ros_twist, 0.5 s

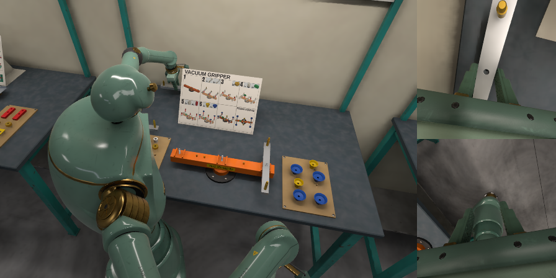R 388 -401 242, 0 0 -100, -56 -83 0, 45. L 292 768 64, 17 11 -98, -37 -92 -16, 30. Base. Camera 178 -598 1019, 16 67 -72, 98 -20 3

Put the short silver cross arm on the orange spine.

right_twist: {linear: {x: 0.000, y: 0.000, z: 0.000}, angular: {x: 0.00, y: 0.00, z: 0.00}}
right_gripper: {position: 0.045}
left_twist: {linear: {x: -0.181, y: -0.062, z: 0.099}, angular: {x: 0.00, y: -0.01, z: -0.30}}
left_gripper: {position: 0.018}
cmd_vel: {linear: {x: 0.000, y: 0.000}, angular: {z: 0.000}}
